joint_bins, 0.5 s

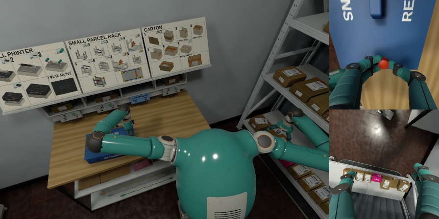R joints -42 64 66 130 -91 93 158, 199 -520 71, 0 0 -100, 87 50 0, 126, tips 0 -75 146, 12 74 147, -12 74 147. L joints 84 122 -72 124 -75 70 28, 344 452 88, -2 0 -100, 100 9 -2, 12, tips 0 16 145, 12 -13 146, -12 -13 146. Torso joints 388. Base. Camera -365 265 1084, 67 -5 -74, -11 -99 -3

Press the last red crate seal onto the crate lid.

128 128 128 128 128 128 128 255 128 128 128 128 128 128 128 128 128 129 129 129 129 129 129 128 88 128 157 135 128 101 133 128 100 133 128 128 128 128
